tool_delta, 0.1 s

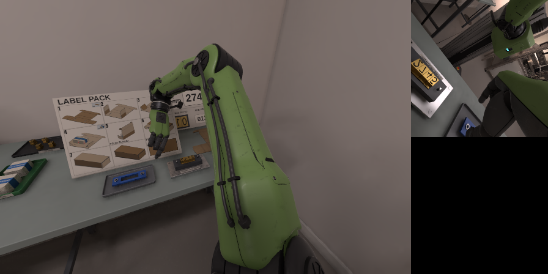R -181 320 437, -40 91 -13, 38 3 -93, 34, tips 15 13 125, 15 80 126, 6 43 74, -10 40 66. Base. Head -58 31. Camera 425, 0 52 85, 100 0 0

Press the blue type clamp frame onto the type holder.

R500500500500500500499i500500500m500500500r500501499 B515501554 E500500
